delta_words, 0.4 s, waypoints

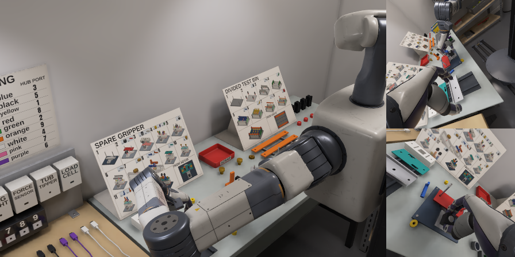R 170 995 1182, 0 100 -1, -70 1 72, 23, tips 15 27 124, 24 65 125, 6 65 125, -10 43 56, -22 42 51. L -45 891 984, 0 100 0, -66 0 -75, 68, tips 16 -5 124, 24 -88 125, 6 -88 126, -10 -40 66, -21 -39 60. Base. Camera 1059, 0 50 87, 100 0 0

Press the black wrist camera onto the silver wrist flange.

R left 2 down 9 tipaway 2 cw 2 tipright 1 close 15t503530488i497484495m500486494r500500500l500500500 L open 1t500500500i500500500m500500500r500500500l500500500 B500500500
